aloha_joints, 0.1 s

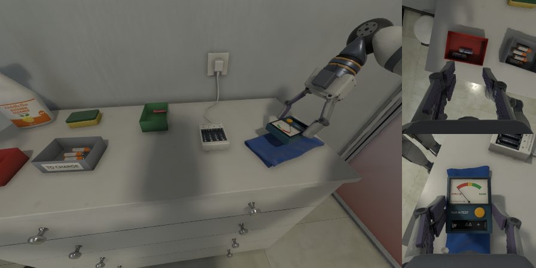R joints 124 56 89 67 -56 -104 -91, 452 -314 82, -16 48 -86, 95 32 0, 79. L joints 137 78 104 91 89 116 -154, 382 486 180, 25 7 -97, 26 -97 0, 49. Torso joints 380. Camera 148 -10 327, 76 -9 -65, -12 -99 0
[2.400, 1.364, 1.823, 1.582, 1.546, 2.022, -2.683, 0.41, 2.173, 0.977, 1.555, 1.161, -0.982, -1.809, -1.588, 0.66, 0.380]

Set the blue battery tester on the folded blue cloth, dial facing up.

[2.400, 1.364, 1.823, 1.583, 1.546, 2.022, -2.683, 0.41, 2.169, 0.978, 1.554, 1.162, -0.983, -1.806, -1.590, 0.57, 0.380]
